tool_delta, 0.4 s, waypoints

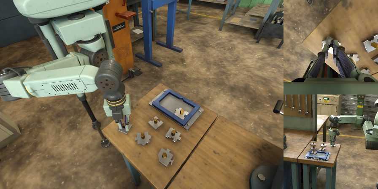R -107 491 314, 0 100 0, 100 0 7, 12. Base. Camera 523, -5 72 69, 100 7 0

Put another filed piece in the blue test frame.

R500501477500500499495 B500500500
